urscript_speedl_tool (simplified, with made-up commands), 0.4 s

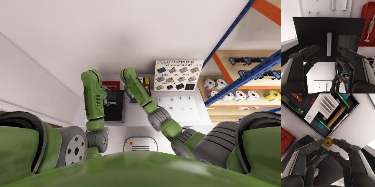R -75 681 375, 0 100 0, 72 0 -69, 19, tips 19 -18 146, 18 17 146, -18 6 145, -18 -5 146. L -251 630 309, 0 100 0, 0 0 100, 46, tips 18 31 147, 18 -31 147, -18 -31 146, -18 31 147. Base. Head 0 60. Camera 827, 0 87 50, 100 0 0

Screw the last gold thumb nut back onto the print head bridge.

right: speedl(in_tool([0.050, -0.025, -0.006, 0.00, 0.01, -0.55]), a=5)
right: rq_move(246)
right: set_thumb([0.000, 0.000, 0.000])
right: set_index([0.000, 0.000, 0.000])
right: set_middle([0.000, 0.000, 0.000])
right: set_ring([0.000, 0.000, 0.000])
left: speedl(in_tool([0.000, 0.000, 0.000, 0.00, 0.00, 0.00]), a=5)
left: rq_move(161)
left: set_thumb([0.000, 0.000, 0.000])
left: set_index([0.000, 0.000, 0.000])
left: set_middle([0.000, 0.000, 0.000])
left: set_ring([0.000, 0.000, 0.000])
set_base([0.000, 0.000, 0.000])
set_head([0.00, 0.00])
